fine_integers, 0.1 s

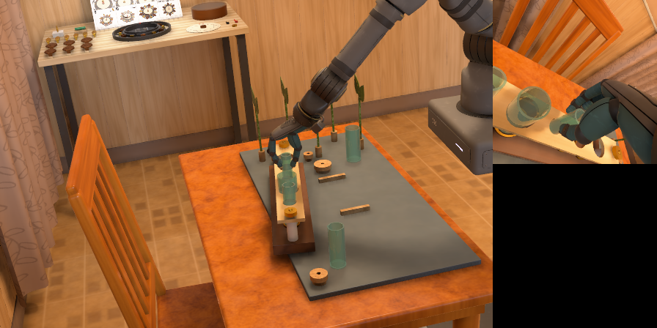R 563 45 141, 1 -3 -100, 91 -42 2, 18, tips 12 23 104, 18 52 105, 3 54 105. Base. Camera 752 1483 845, -6 -90 -43, -99 12 -11
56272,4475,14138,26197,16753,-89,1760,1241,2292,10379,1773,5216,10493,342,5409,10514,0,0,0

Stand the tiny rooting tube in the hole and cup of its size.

56245,4496,13197,26197,16755,-80,227,1236,2801,10252,1755,5009,10491,357,5186,10433,16,10,0
